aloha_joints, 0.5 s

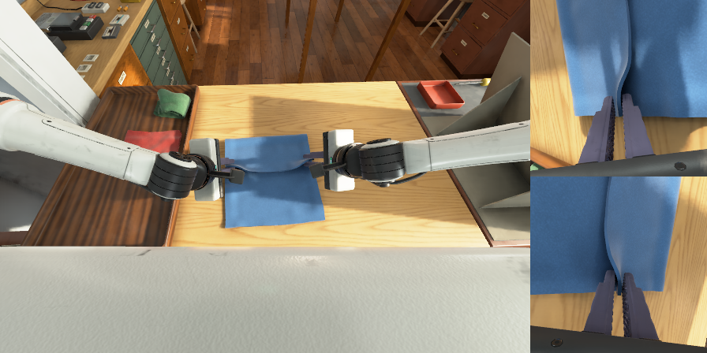R joints 90 46 -123 125 -152 51 9, 469 -125 26, 56 25 -79, 81 7 59, 11. L joints 92 36 -125 128 -154 64 27, 450 101 26, 59 -17 -79, -80 -6 -59, 11. Torso joints 353. Base. Head 0 60. Camera 137 0 505, 50 0 -87, 0 -100 0
[1.599, 0.622, -2.184, 2.231, -2.693, 1.110, 0.480, 0.09, 1.577, 0.807, -2.139, 2.183, -2.656, 0.885, 0.150, 0.08, 0.353, 0.000, 0.000, 0.000, 0.002, 1.046]

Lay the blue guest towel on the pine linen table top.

[1.614, 0.636, -2.178, 2.267, -2.681, 1.130, 0.478, 0.13, 1.594, 0.827, -2.136, 2.220, -2.645, 0.905, 0.145, 0.12, 0.353, 0.000, 0.000, -0.001, 0.001, 1.045]
